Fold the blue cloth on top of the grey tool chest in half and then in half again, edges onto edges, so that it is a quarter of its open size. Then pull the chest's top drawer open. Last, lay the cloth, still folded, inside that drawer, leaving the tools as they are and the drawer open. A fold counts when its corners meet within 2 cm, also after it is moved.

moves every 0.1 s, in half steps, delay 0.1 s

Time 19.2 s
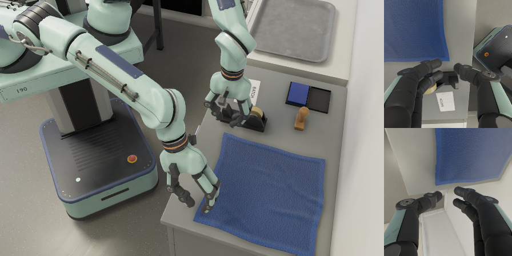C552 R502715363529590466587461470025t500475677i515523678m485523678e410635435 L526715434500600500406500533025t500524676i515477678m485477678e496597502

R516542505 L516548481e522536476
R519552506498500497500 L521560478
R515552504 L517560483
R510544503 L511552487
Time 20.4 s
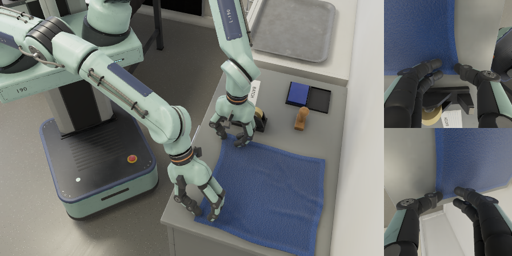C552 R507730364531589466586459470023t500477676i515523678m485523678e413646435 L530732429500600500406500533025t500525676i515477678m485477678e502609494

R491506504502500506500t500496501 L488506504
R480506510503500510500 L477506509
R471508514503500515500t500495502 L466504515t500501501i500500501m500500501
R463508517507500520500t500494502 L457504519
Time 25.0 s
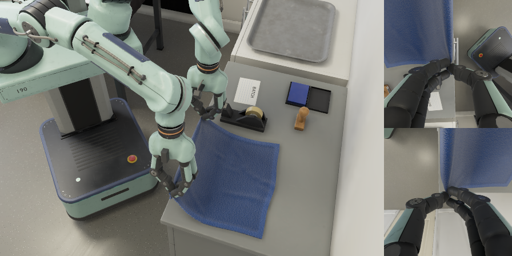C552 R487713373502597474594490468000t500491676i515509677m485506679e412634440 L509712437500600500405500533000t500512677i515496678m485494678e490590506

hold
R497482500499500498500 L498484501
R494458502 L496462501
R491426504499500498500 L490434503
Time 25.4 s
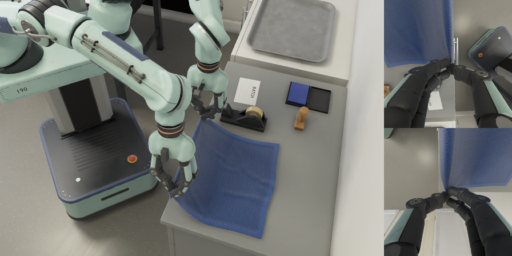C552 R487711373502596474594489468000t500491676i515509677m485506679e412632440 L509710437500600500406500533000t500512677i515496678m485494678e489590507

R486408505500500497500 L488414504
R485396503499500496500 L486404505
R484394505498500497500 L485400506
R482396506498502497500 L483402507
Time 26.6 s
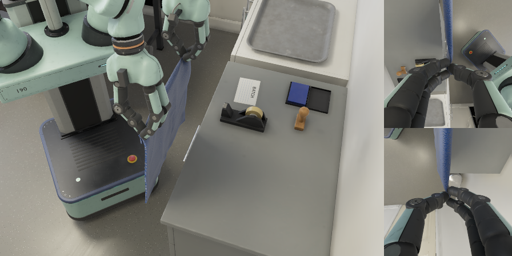C552 R472658379509595471593482468000t500491676i515509678m485506679e394600448 L494659443500600500406500533000t500512677i515496678m485494678e475575528

R511570495498500494500 L514572495
R541576485496500488500 L544576486
R565568477494500482500 L570566477e538526460
R577552474492500479500 L583554472
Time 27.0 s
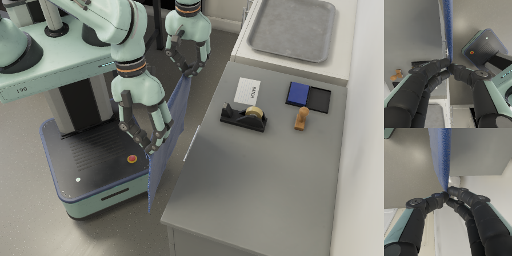C552 R476673377514594470592476468000t500491676i515509678m485506679e391598448 L498673441500600501406500533000t500512677i515496678m485494678e477577524

R583544472492500479500 L589546470
R587544469492500476500 L592542470
R588544468492500476500 L594542469
R587542469491500474500 L591542469
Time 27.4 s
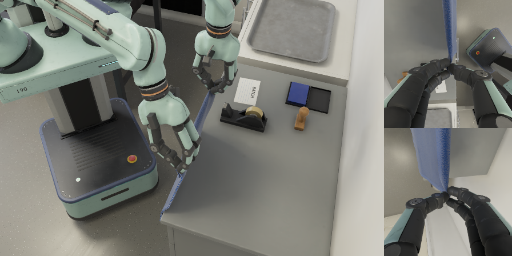C552 R494683371528589465587460470000t500491676i515509678m485506679e399608444 L517683435499600501406499533000t500512677i515496678m485494678e485584514

R585542471489500471500 L590542471
R585540471488500467500 L592540470
R587538469487498465500 L592538470
R582536470488498467500 L588534471
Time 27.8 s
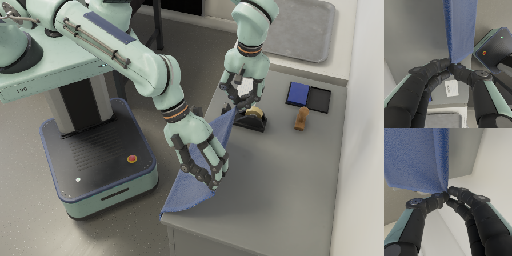C552 R512691364545579459577442473000t500492676i515509678m485506679e406620440 L535691428499600501406499533000t500512677i515496678m485494678e494595504

R573530474490500470500 L577528474
R558520478492500476500 L562520480
R541512485493500483500 L545512487
R525506490495500489500 L527506493
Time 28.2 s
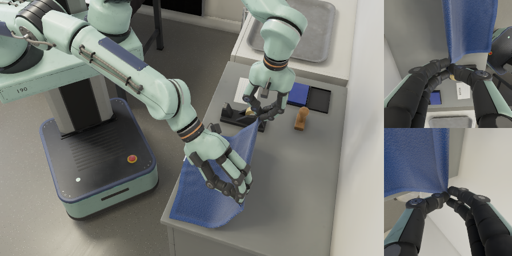C552 R526697359559567454565427477000t500492676i515509678m485506679e411634438 L550696423499600501406499533000t500512677i515496678m485494678e501607494

L510502497
L503500500
hold
hold
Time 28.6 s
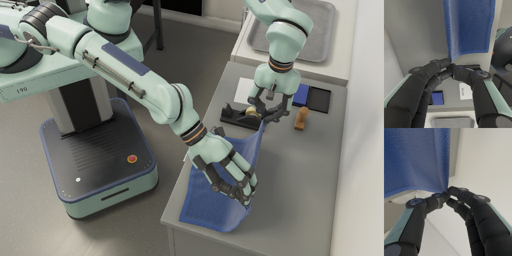C552 R529698358561564453562425478000t500492676i515509678m485506679e412637437 L553697422500600500406500533000t500512677i515496678m485494678e502610493

hold
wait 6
R491510501501500504500 L488510504
R481520504503498510500 L475524506500498500500
R463530507507496520500 L457532509
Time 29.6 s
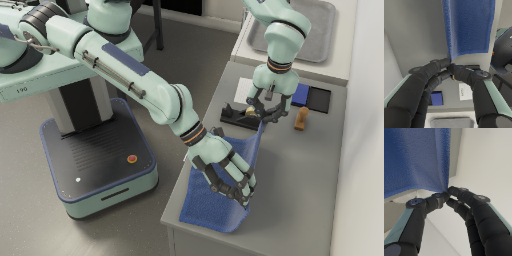C552 R527699359560566454564426478000t500492676i515509678m485506679e412637437 L551699423500600500405500533000t500512677i515496678m485494678e502609493

R450536509510496527500 L444536511500496500500
R442540512510496530500 L435538515500496500500
R441540513511496532500 L433540517500496500500
R442544512510496530500 L436544517498496501500
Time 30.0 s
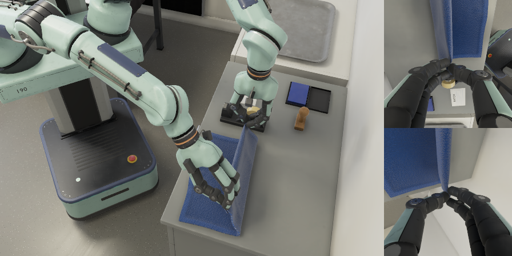C552 R517707361547578460577441476000t500492676i515509678m485506679e410635436 L539707425500600500405500530000t500512677i515496678m485494678e499604496

R448550510508496529500 L439548515500496500500
R453554510507498527500 L445552513500496500500
R460554509508498524500 L451552511
R467548506505498521500 L460548509501498502500
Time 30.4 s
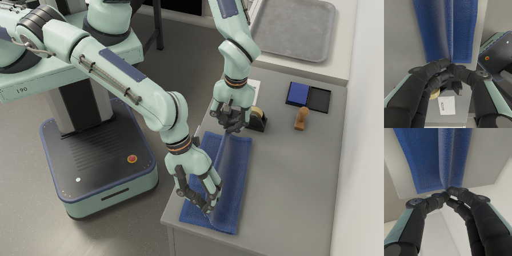C552 R506718363532589466588459475000t500492676i515509678m485506679e411638435 L527717428501600500404501527000t500512677i515496678m485494678e496600497

R475542506505498516500 L469542508501498502500
R482530503503498510500 L477534506e506508498
R487520502502500506500 L484524505
R494510502501500504500
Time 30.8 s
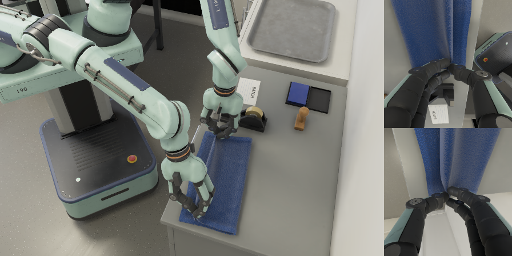C552 R501726365523592469592469475000t500492676i515509678m485506679e412643435 L520726430500600500403500526000t500512677i515496678m485494678e496602496

L498502501
R500500500
hold
Rt500529482m500475486 Lt500469482i500522487m500524487
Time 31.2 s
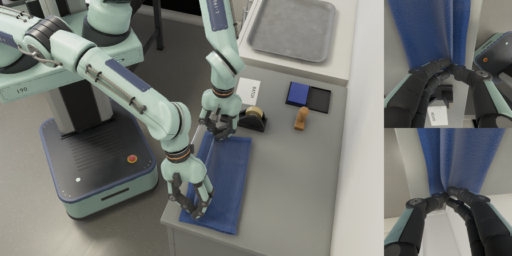C552 R500727365522593469592470475000t500492676i515509678m485506679e413645435 L520727430500600500404500526000t500512677i515496678m485494678e497602496

Rt500515490i500489494m500489492 Lt500483489i500509493m500510493
Rt500487499i500515500m500516499 Lt500511499i500482500m500484500
Rt500471501i500531501m500532500 Lt500530500i500464500m500467500
Rt500465502i500535501m500533501 Lt500535501i500463501m500467501
Rt500471501m500528500 Lt500527501i500472501m500472500
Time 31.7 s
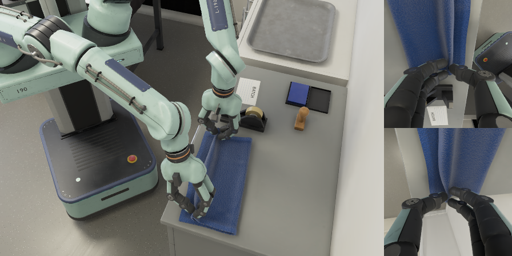C552 R500727365522593469592470475013t500482675i515519677m485516677e413645435 L520727430500600500403500526014t500520675i515483677m485483677e497602496

Rt500486500i500512500 Lt500511500i500488500m500487500
Rt500496500i500503500m500507500 Lt500502500
Rm500502500
hold
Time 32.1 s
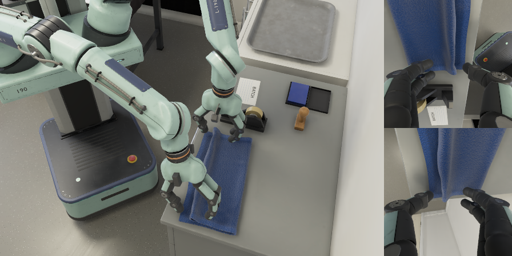C552 R500727365522593469592470475066t500455677i515543678m485544678e413645435 L520727430500600500404500526066t500545676i515457678m485457678e497602496

R500498500
L500498500
R500496500 L500496500
R500492500 L500492500
R500488500 L499488498
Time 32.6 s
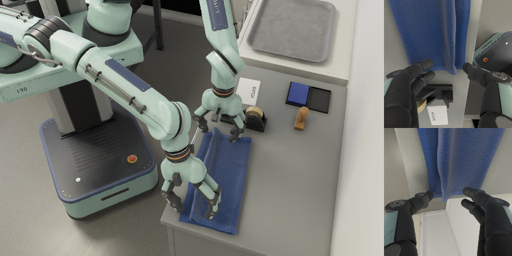C552 R500727365522593469592470475066t500455677i515543678m485543678e413645435 L520726430500600500403500526066t500545676i515457678m485457678e497602496

R498480501 L499480498
R500470503500498500500 L500472497499496498500
R503452510500484503500 L506456488499484498500
R505444524496466505500 L514444475499470498500
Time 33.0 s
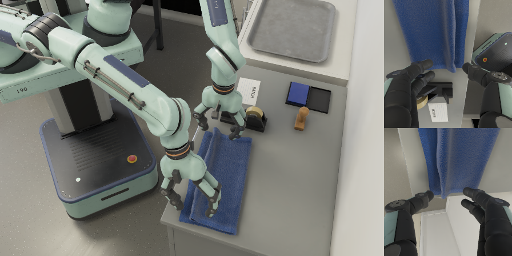C552 R500723365522593469592470476066t500455677i515543678m485543678e412642435 L520722430500600500403500525066t500545676i515457678m485457678e496600497

R507452537494448509500 L529454452497450500500
R508470549494434512500 L540470436496434498500
R511486549495430514500 L546484430498428497500
R511490549495428514500 L543488429498428497500
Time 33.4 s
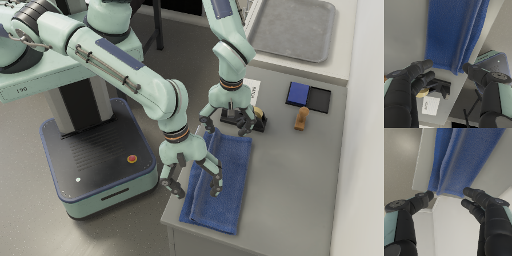C552 R502713373526593474596476511066t500455677i515543678m485543678e409632436 L526713421501600498400501491066t500545676i515457678m485457678e493601493

R509490550495428514500 L532492432495426496500
R510496552495428514500 L520498436495426496500
R513502552494428512500 L507502441496428495500
R517506554494428512500 L493502439496428495500
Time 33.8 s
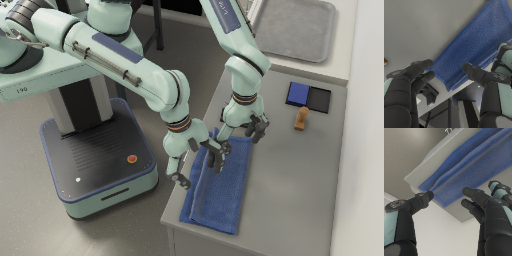C552 R504711383528595485579486559064t500456677i515542678m485542678e407630435 L533711406504600498420502440064t500543677i515457678m485457678e490609480

R519506558495428514500 L484502440496430495500t500503500e474534450
R511504546495436514500 L492504451496436495500
R509504533494450509500 L496506464498450497500
R506502523496466505500 L497504475499466498500
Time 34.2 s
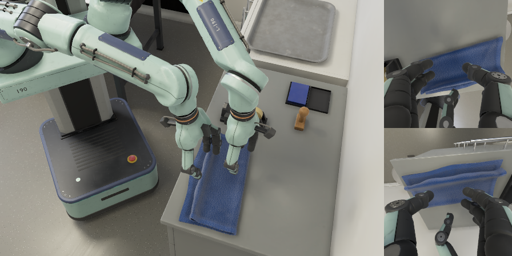C552 R507712394525597495541494591065t500456677i515543678m485543678e410635436 L532712394508600498459502409065t500545677i515457678m485457678e485617470

R501502512500484503500 L498500487499484498500
R501500504
R500498500500500500500
hold
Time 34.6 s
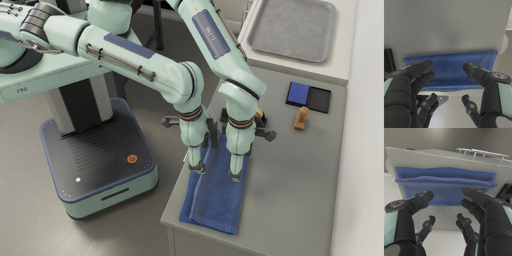C552 R508713397523597497526497597065t500456677i515543678m485543678e412637437 L531713391509600499474501403065t500545677i515457678m485457678e483620467

R498500501 Lt500502500i500498500m500498500
R491500501 L497504502t500505500i500495500m500495500
R482498506 L492510503500500503500t500509500i500492500m500491500
R468496511500502500500 L488516504t500511500i500489500m500489500
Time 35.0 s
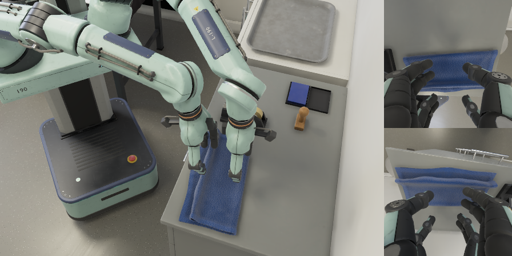C552 R507713398523597497526497597065t500456677i515543678m485543678e411636437 L531713391509600499474501403069t500546677i515455678m485455678e483620467

R456498514500504500500 L484524505501500504500t500512500i500488500m500488500
R444496518500504500500 L479528505502500506500t500511500i500488500m500488500
R436496521500504500500 L477532506500500507500t500511500i500489500m500489500
R433496524501504502500 L477534506500500507500
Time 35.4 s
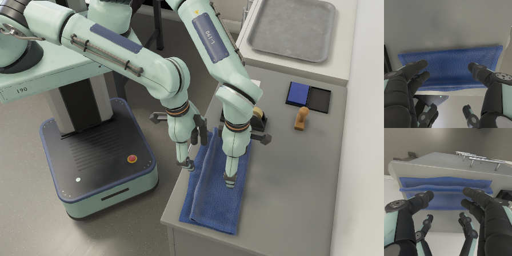C552 R499712400523597496528497596065t500456677i515543678m485543678e403623434 L528718392505600500474501403095t500560677i515442678m485442678e484621467

R432496525501504502500 L479534505499500506500
R433496524501504502500 L484532505501500504500
R433498524501504502500 L488530504
R441498521 L494526502500500503500
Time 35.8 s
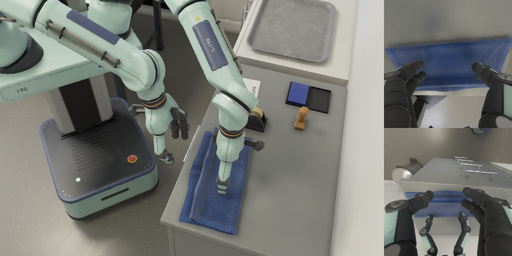C552 R484711406523597495531497595065t500456677i515543678m485543678e391609434 L523725393501600500474500403109t500567677i515435678m485435678e485622466

R450498516501502502500 L497522502
R465498513 L498520501
R479498508500502500500 L498516501
R490500503 L500512500
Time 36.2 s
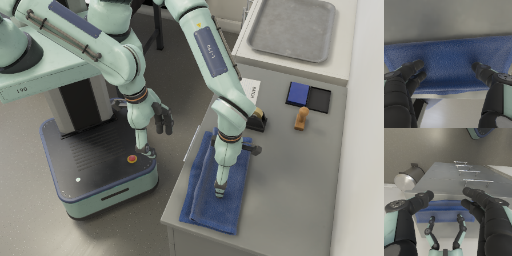C552 R474711409523597495532497595065t500456677i515543678m485543678e383601435 L522730394500600500474500403109t500567677i515435678m485435678e485624466

L500508500
Lm500499500
Li500499500
L494504502
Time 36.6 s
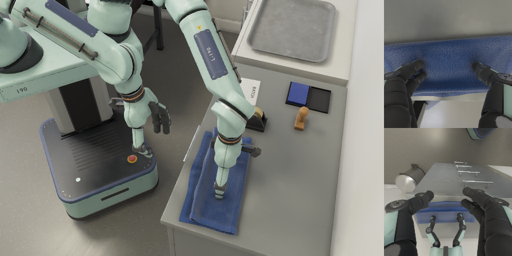C552 R473711410523597495533497594065t500456677i515543678m485543678e382600435 L522731394500600500474500403109t500567677i515435678m485435678e485625465

L485504506
L473504510500502500500
L462504513500504500500
L455502516500504500500
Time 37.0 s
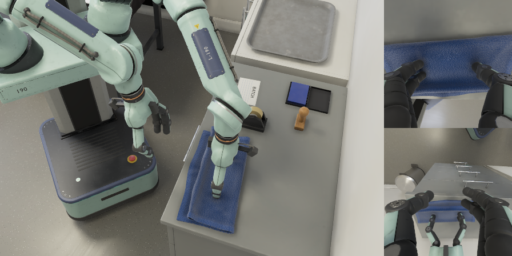C552 R473711410523597495533497594065t500456677i515543678m485543678e382600435 L519732395500600500473500404110t500567677i515435678m485435678e484622466

L449504518500504500500
L449504518498504501500
L449502518500504503500
L451502518501504502500
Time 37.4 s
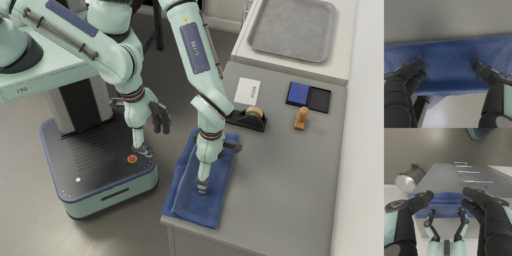C552 R473711410523597495533497594065t500456677i515543678m485543678e382600435 L510732398501600500470500405110t500567677i515434678m485434678e480615468

L455504516500504500500
L462504513500504500500e494482509
L471504511e497488507
L481504509
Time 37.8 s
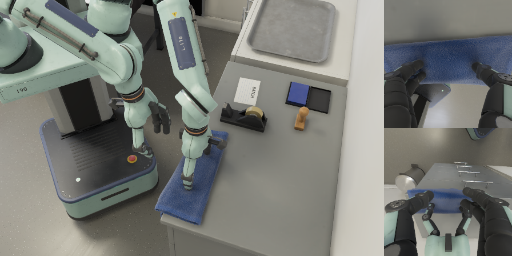C552 R473711410523597495533497594065t500456677i515543678m485543678e382600435 L501731401501600500467500405110t500567677i515434678m485434678e477610470

L486502505
hold
hold
hold
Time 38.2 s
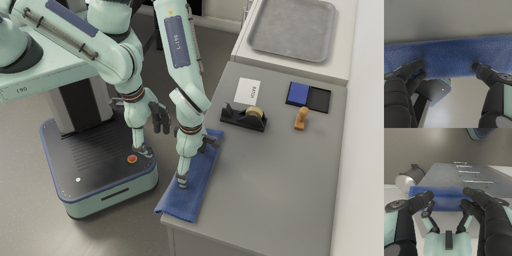C552 R473711410523597495533497594065t500456677i515543678m485543678e382600435 L498731402501600500467500406110t500567677i515434678m485434678e476609470

Li500500501
hold
hold
Li500501500
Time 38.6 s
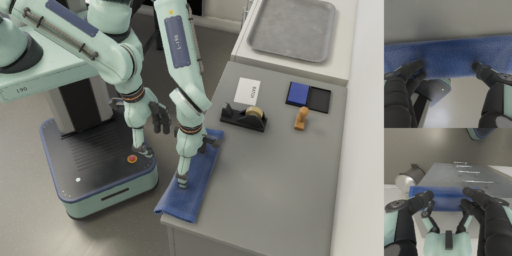C552 R473711410523597495533497594065t500456677i515543678m485543678e382600435 L498731402500600500467500406110t500567677i515434678m485434678e476609470

hold
hold
hold
hold
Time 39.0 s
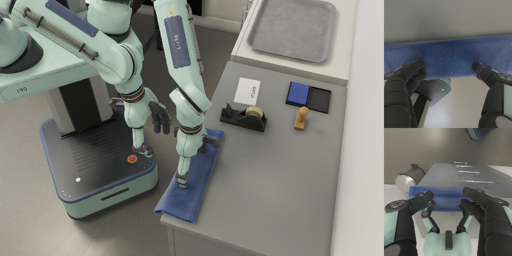C552 R473711410523597495533497594065t500456677i515543678m485543678e382600435 L498731402500600500467500406110t500567677i515435678m485434678e476609470

hold
hold
hold
hold
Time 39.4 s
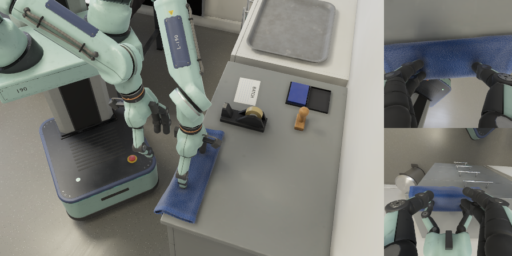C552 R473711410523597495533497594065t500456677i515543678m485543678e382600435 L498731402500600500467500406110t500567677i515435678m485434678e476609470

hold
hold
L500504500
L504504499i500501500
L510502497m500501500
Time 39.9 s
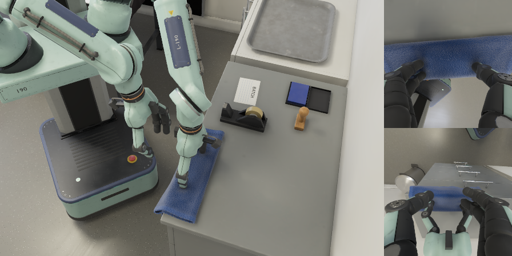C552 R473711410523597495533497594065t500456677i515543678m485543678e382600435 L498732402500600500467500406110t500567677i515434678m485434678e476609470

R500500500 L520502493i500501500
L527504490i500500499
L535504490
L538504487
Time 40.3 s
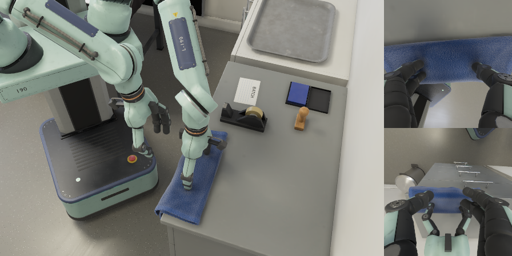C552 R473711410523597495533497594065t500456677i515543678m485543678e382600435 L502731401500600500467500406110t500567677i515435678m485435678e478611469

L541502488
R500500500 L541502488
L538504487t500499500
L536504489i500500501
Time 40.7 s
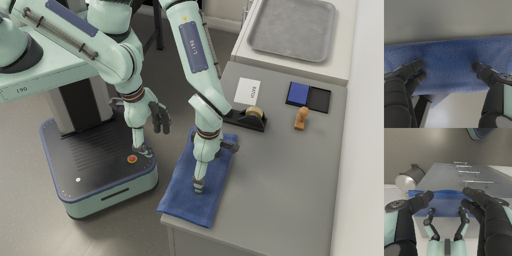C552 R473711410523597495533497594065t500456677i515543678m485543678e382600435 L510732398500600500467500406110t500567677i515435677m485435678e481615468

L532502489
L527504493
L521504495m500499500
L515502497
